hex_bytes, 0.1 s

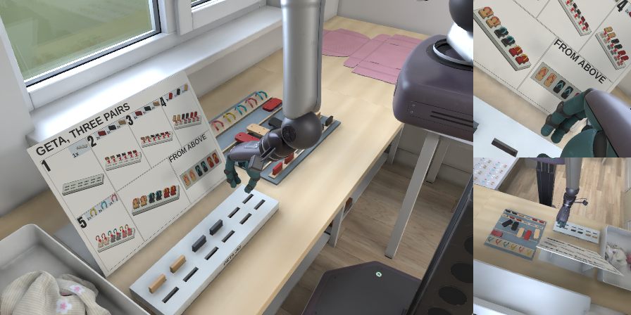R 12 615 690, -6 100 4, -78 -7 62, 19, tips 15 29 124, 24 64 126, 6 64 126, -10 40 65, -21 38 58. Base. Camera 703, 0 61 79, 100 0 0

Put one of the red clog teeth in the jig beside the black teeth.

6DD80E7FD8047F97F8CC0800800800800800800800800800800800800800800800800800800
